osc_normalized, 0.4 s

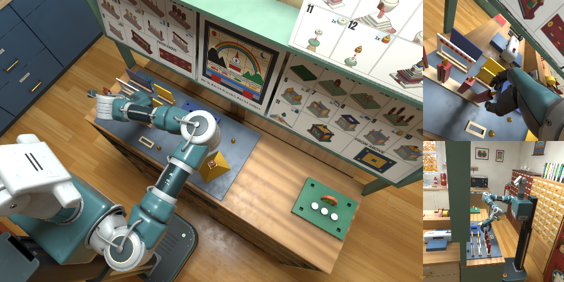R 428 182 127, -1 0 -100, 100 5 -1, 37, tips 14 21 124, 24 73 126, 6 72 125, -10 40 66, -21 39 60. Base. Camera 183 -367 1027, 30 26 -92, 57 -82 -5

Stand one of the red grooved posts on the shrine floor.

[0.000, 0.000, -0.066, 0.005, -0.007, 0.000, 0.23, 0.000, 0.000, 0.000, 0.000, 0.000, 0.000, 0.000, 0.000, 0.000, 0.000, 0.000, 0.000, 0.000, 0.000, 0.000, 0.000, 0.000, 0.000]
